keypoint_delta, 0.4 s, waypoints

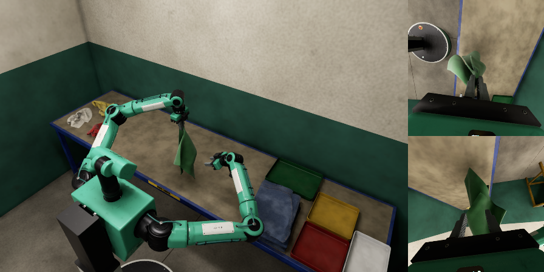R 31 1154 1189, -63 57 52, -60 7 -80, 44. L -130 993 1307, 5 100 7, 57 -9 82, 6. Base. Camera 1470, 0 63 78, 100 0 0

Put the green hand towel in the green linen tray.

R498500501501500501501500501 L500500500503499503498500496
